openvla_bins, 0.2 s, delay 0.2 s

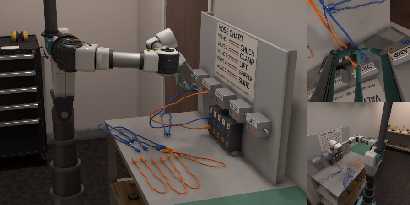R 176 -66 2511, 40 81 43, 61 -58 53, 2, tips 0 -6 199, 9 5 197, -5 2 198. Base. Camera 1025, 1 -94 -34

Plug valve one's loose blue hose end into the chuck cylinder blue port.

128 128 128 128 128 128 0 128 128 128 128 128 128 128 128 128 128 128 128
